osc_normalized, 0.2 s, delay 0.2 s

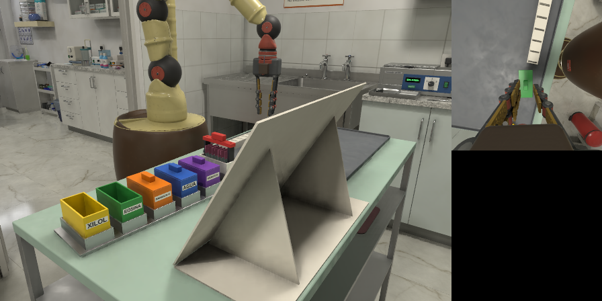R 430 1 973, 0 -2 -100, -99 11 0, 30. Base. Camera 654 -1190 1226, -28 90 -32, 95 30 0

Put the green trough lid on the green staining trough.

[-0.002, 0.004, -0.056, 0.000, 0.000, 0.000, 0.54, 0.000, 0.000, 0.000]
